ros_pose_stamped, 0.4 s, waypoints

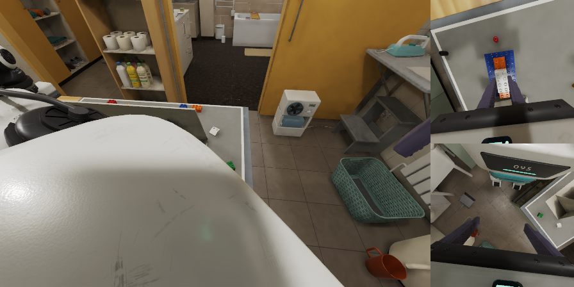R 303 -31 392, 0 0 -100, 1 100 0, 128. L -96 727 76, 0 0 -100, 72 69 0, 30. Base. Head 54 49. Camera 115 64 489, 38 54 -75, 81 -58 0
right_pose: {position: {x: 0.3035, y: -0.0314, z: 0.3920}, orientation: {x: -0.003, y: -1.000, z: -0.002, w: 0.000}}
right_gripper: {position: 0.1280}
left_pose: {position: {x: -0.0955, y: 0.7266, z: 0.0761}, orientation: {x: -0.392, y: -0.920, z: 0.000, w: 0.000}}
left_gripper: {position: 0.0304}
base: {forward: 0.0000, left: 0.0000, turn_left: 0.000}
head: {pan: 0.951, tilt: 0.851}

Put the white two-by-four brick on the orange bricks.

right_pose: {position: {x: 0.3035, y: -0.0317, z: 0.3913}, orientation: {x: -0.005, y: -1.000, z: -0.002, w: 0.000}}
left_pose: {position: {x: -0.0955, y: 0.7264, z: 0.0755}, orientation: {x: -0.388, y: -0.922, z: 0.000, w: 0.000}}
left_gripper: {position: 0.0484}
head: {pan: 0.948, tilt: 0.851}
